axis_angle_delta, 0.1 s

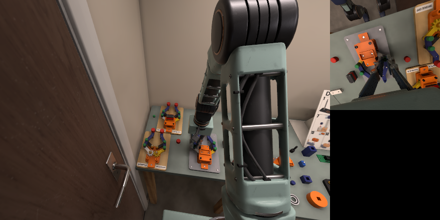R 426 59 858, 0 0 -100, 0 100 0, 14. Base. Camera -1 146 1537, 68 10 -73, 14 -99 0

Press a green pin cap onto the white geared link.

position: 0.0 0.0 0.1; gripper: 0.8
base: 0.0 0.0 0.0
